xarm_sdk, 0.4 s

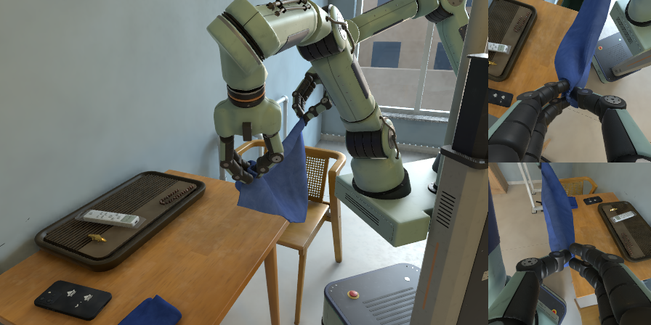R 120 408 1086, -35 61 -71, 87 50 1, 0, tips 0 -8 177, 15 9 178, -15 9 178. L -180 678 1087, 38 -14 -91, -34 -94 0, 0, tips 0 12 177, 15 -9 179, -15 -5 179. Camera -782 873 1384, 87 -26 -41, -30 -95 -4
right.set_servo_cartesian([120.3, 408.4, 1085.8, 179.6, -44.8, 120.3])
right.set_gripper_position(0)
right.move_thumb(0.0, -8.1, 177.2)
right.move_index(15.2, 8.6, 177.8)
right.move_middle(-15.2, 9.2, 178.3)
left.set_servo_cartesian([-180.0, 678.5, 1087.0, -179.8, -23.8, -20.2])
left.set_gripper_position(0)
left.move_thumb(0.0, 12.0, 177.3)
left.move_index(15.2, -8.5, 179.3)
left.move_middle(-15.2, -4.8, 178.6)

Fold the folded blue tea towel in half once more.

right.set_servo_cartesian([109.5, 393.6, 1035.0, 180.0, -45.2, 120.0])
right.move_thumb(0.0, 8.4, 169.4)
right.move_index(15.2, -3.1, 172.7)
right.move_middle(-15.2, -2.7, 173.1)
left.set_servo_cartesian([-198.7, 660.3, 1035.1, -180.4, -23.8, -20.0])
left.move_thumb(0.0, -4.9, 169.1)
left.move_index(15.2, 5.7, 172.8)
left.move_middle(-15.2, 8.3, 172.8)
